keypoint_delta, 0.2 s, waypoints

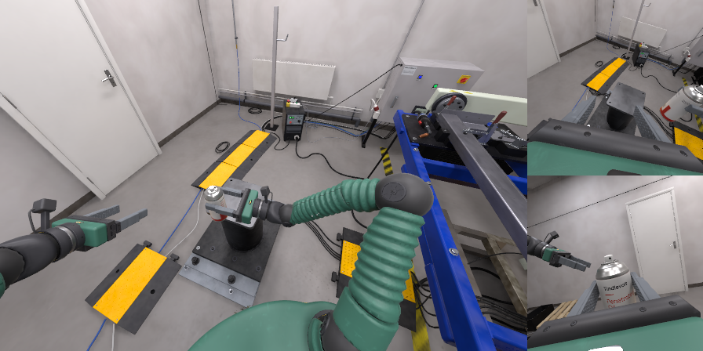R -171 485 374, -97 -7 23, 23 0 97, 65. L -408 454 297, 11 58 81, 99 0 -13, 82. Base. Head -20 45. Camera 1555, 0 71 71, 100 0 0

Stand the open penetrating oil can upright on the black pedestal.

R500499498502500510498499491 L500500498500499501500499501 B528488505
